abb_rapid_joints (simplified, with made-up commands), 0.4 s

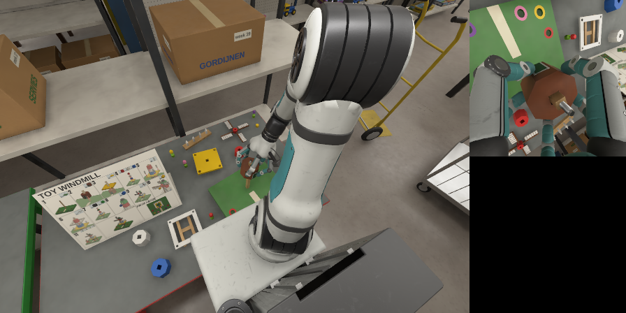R joints 35 9 138 24 56 -79, 323 -81 222, -7 47 -88, 91 40 14, 68, tips 0 -43 146, 41 -13 146, 25 34 146, -24 34 145, -40 -13 145. Torso joints 734. Base. Camera 3 154 888, 49 -25 -83, -46 -89 0
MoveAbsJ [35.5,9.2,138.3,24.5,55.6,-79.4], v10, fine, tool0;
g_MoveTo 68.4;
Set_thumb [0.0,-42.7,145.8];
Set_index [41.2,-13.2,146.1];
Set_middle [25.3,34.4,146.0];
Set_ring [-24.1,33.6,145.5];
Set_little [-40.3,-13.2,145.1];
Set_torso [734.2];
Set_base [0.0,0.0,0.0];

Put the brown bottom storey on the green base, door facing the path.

MoveAbsJ [36.6,19.2,137.1,28.3,49.9,-85.9], v150, fine, tool0;
g_MoveTo 53.7;
Set_thumb [0.0,-36.8,144.5];
Set_index [33.1,-10.3,144.1];
Set_middle [22.2,25.9,143.6];
Set_ring [-21.4,24.6,142.9];
Set_little [-32.6,-10.3,143.7];
Set_base [0.1,0.0,0.0];
